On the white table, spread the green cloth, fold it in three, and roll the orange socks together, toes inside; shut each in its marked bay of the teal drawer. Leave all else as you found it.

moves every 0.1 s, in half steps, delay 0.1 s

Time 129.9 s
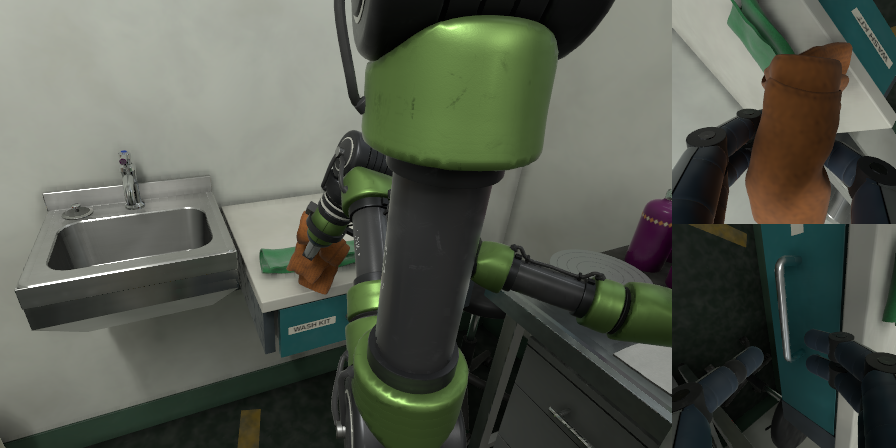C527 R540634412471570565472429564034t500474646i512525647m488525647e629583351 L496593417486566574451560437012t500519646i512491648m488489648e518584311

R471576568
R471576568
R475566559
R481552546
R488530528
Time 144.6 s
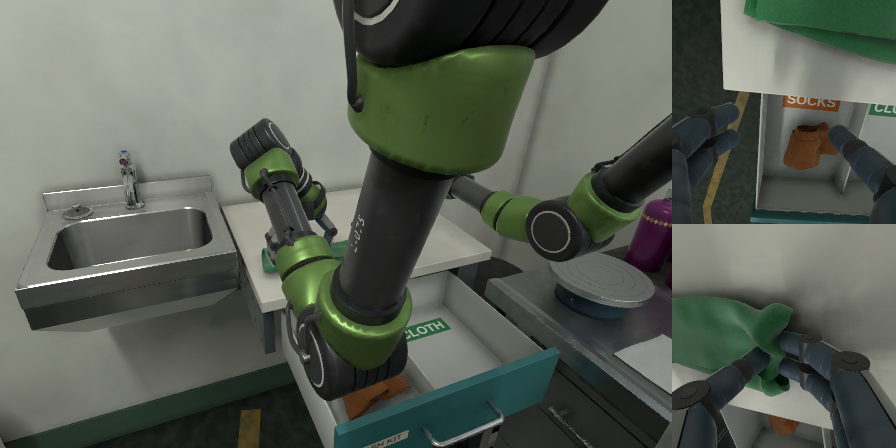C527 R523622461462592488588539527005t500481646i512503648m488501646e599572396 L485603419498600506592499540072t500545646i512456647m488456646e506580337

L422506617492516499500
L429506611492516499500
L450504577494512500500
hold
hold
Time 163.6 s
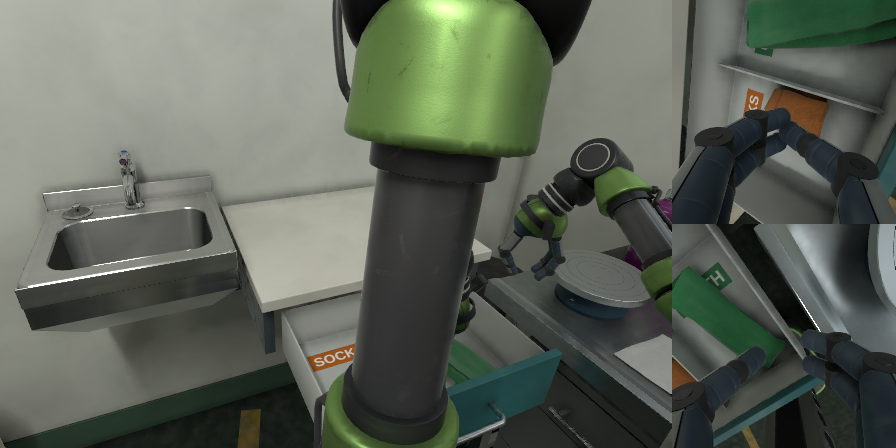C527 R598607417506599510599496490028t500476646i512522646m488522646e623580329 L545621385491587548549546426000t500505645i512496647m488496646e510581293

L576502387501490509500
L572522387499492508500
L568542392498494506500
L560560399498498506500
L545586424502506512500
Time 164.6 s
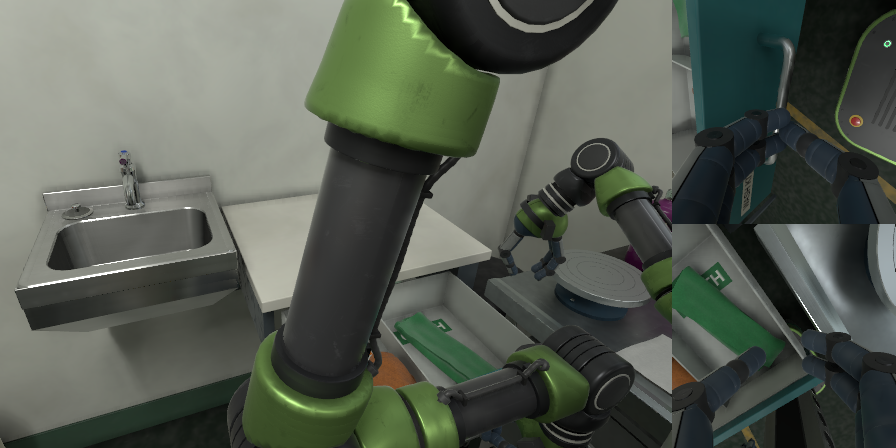C527 R598607417506599510599495490028t500476646i512522646m488522646e623580329 L567645351474579556536562430000t500505645i512496647m488496646e494580304

L469526569
L458512595
L448506617t500497499
L444502628
L442500632
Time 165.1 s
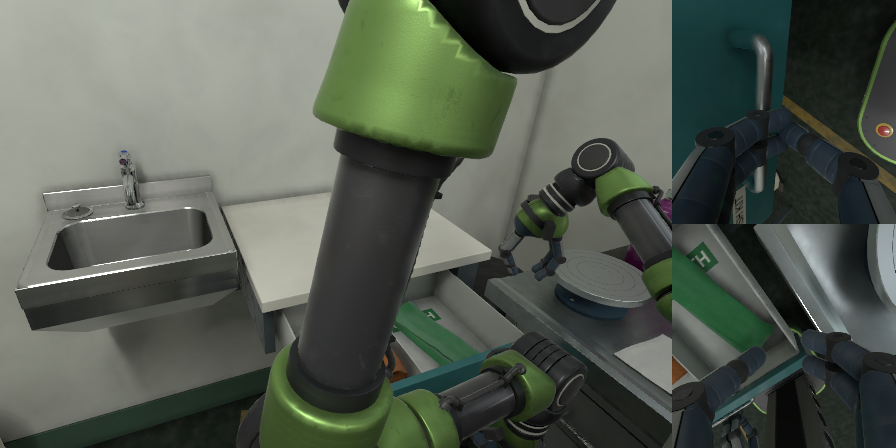C527 R598607416506599510599496490028t500476646i512522646m488522646e623580329 L560652366474577559530564430000t500505645i512497646m488497646e499581300

L442500632
L443500630t500498499
L443500630
L443500630
L443498630m500501500
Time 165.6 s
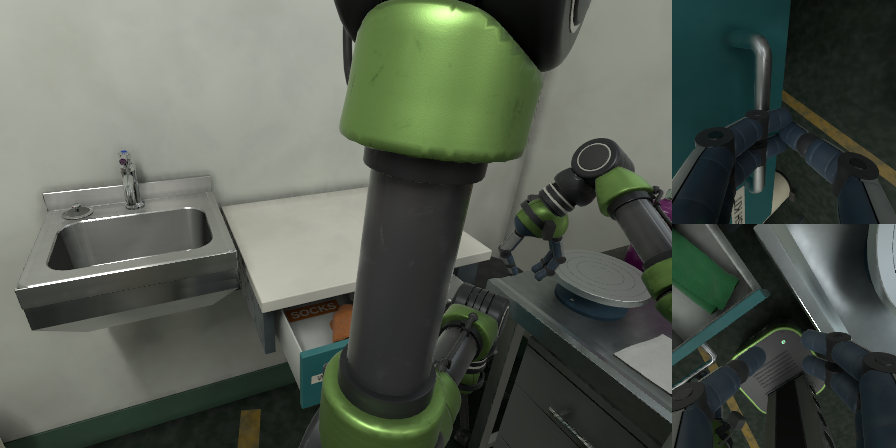C527 R598607417505599510599496490028t500476646i512522646m488522646e623580329 L548653395475577559530564429000t500505645i512497646m488497646e511583303

L447498621t500497499
L453498606
L465498578
R499500497 L475498554t500498499
L482498538
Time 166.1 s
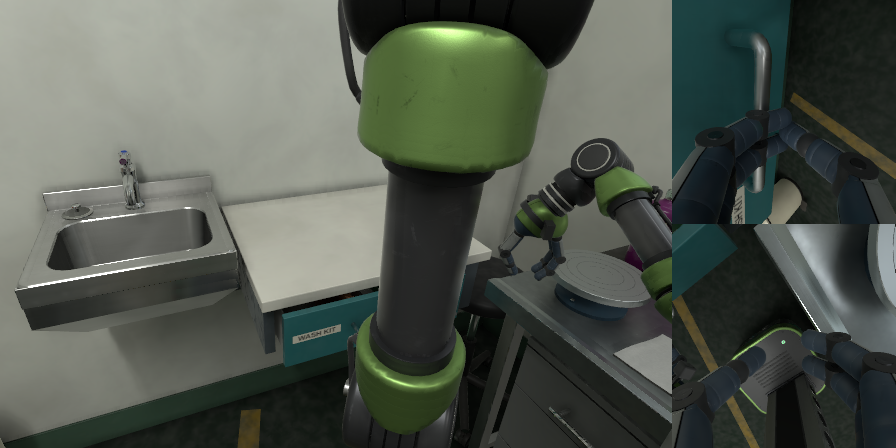C527 R598607417505599510599496490028t500476646i512522646m488522646e623580329 L537652419474577559530564430000t500505645i512497646m488497646e519584318

L486498529
L490498519m500500499
Lm500499500
Li500499500m500499500
hold
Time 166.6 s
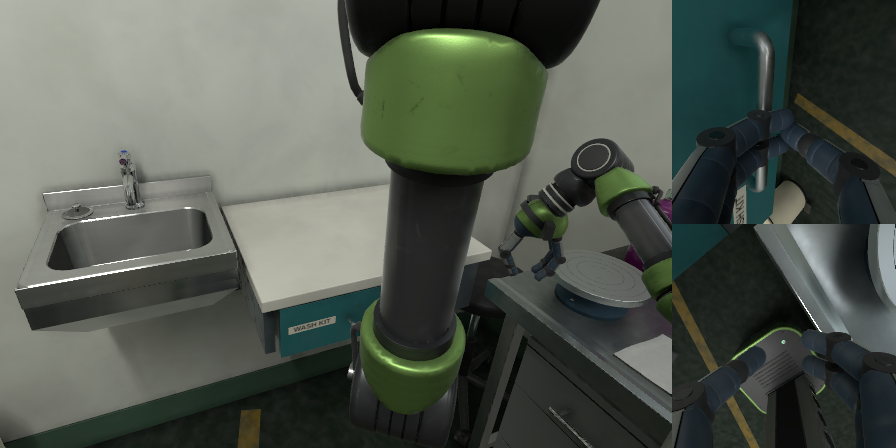C527 R598607416505599510599496490028t500476646i512522646m488522646e623580328 L535652425474576559530564430000t500506645i512499645m488499645e521583322

hold
L507478483502498501500m500498501
L516456461506498502500t500502500i500493502m500493502
L524440443507500503500t500512500i500486501m500485501
L525434435509500504500t500519501i500483501m500483501
L528432434509500504500t500516500i500484500m500484500
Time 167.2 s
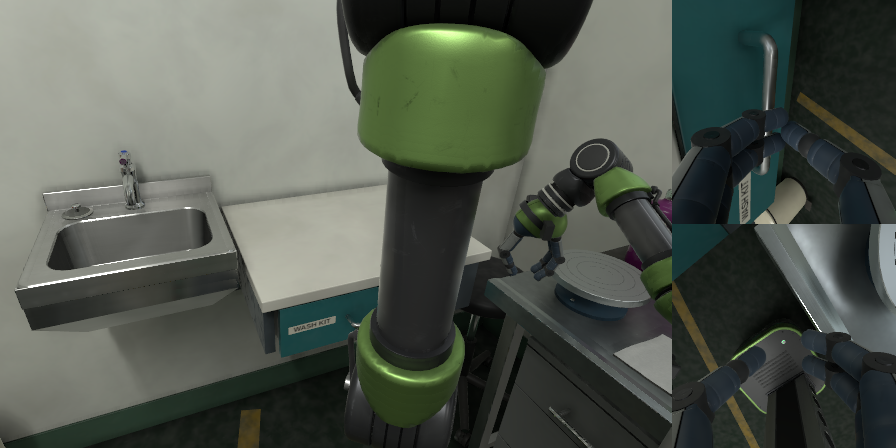C527 R598607417506599510599495490028t500476646i512522646m488522646e623580328 L537647420473575561530566431000t500508645i512493647m488492646e519584317

L527436437509500504500
L518456458t500503500i500495500
L509478478m500498500
hold
L501498498
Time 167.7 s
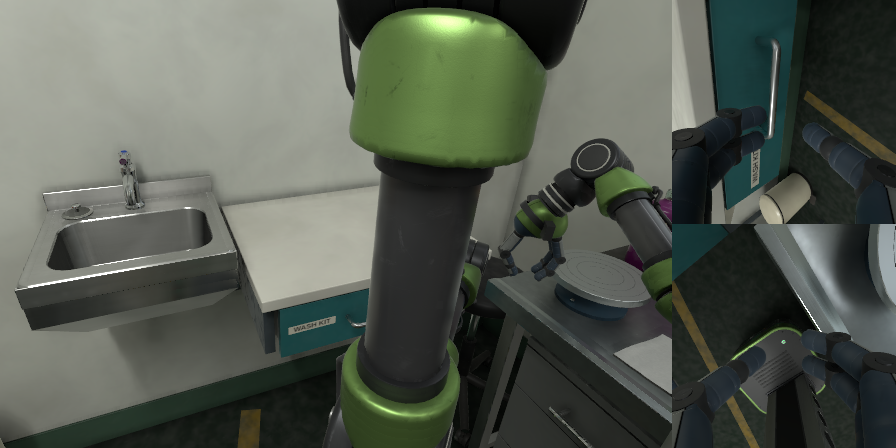C527 R598607416506599510599496490028t500476646i512522646m488522646e623580328 L541635410472571565528571435030t500524645i512477647m488477646e515584307

hold
hold
hold
hold
hold
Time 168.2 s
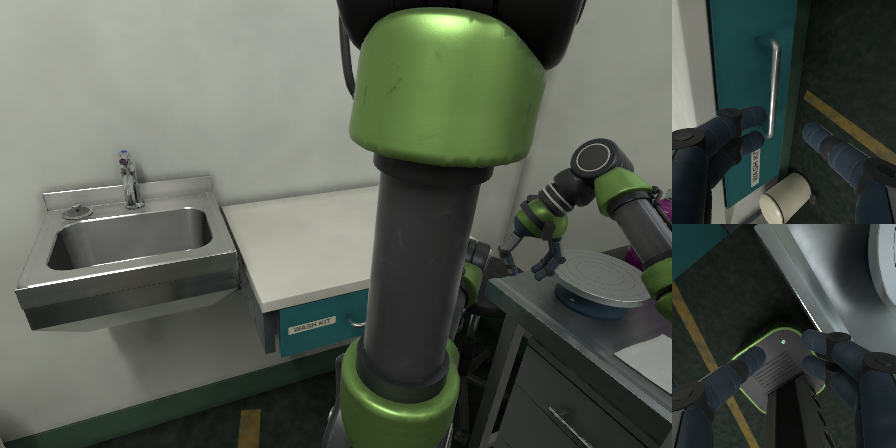C527 R598607417506599510599496490028t500476646i512522646m488522646e623580328 L541635409471571565528571435030t500524646i512477647m488477646e515584307

hold
hold
hold
hold
hold
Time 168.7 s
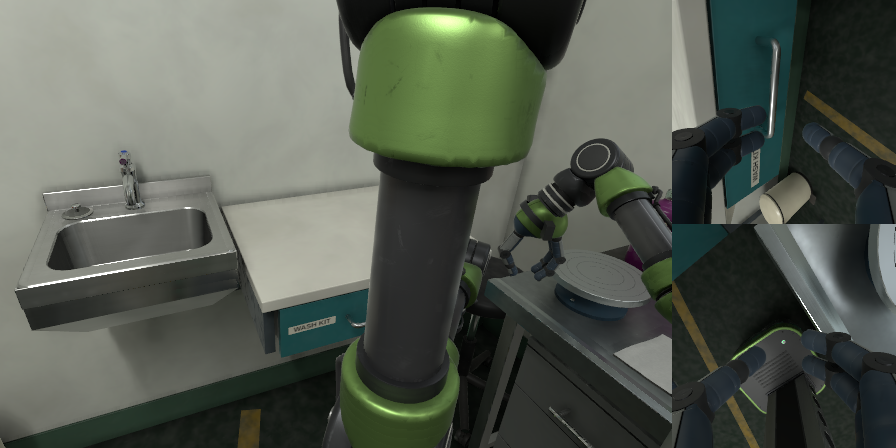C527 R598607417506599510599496490028t500476646i512522646m488522646e623580328 L541635409471571565528571435030t500524646i512477647m488477646e515584307

done
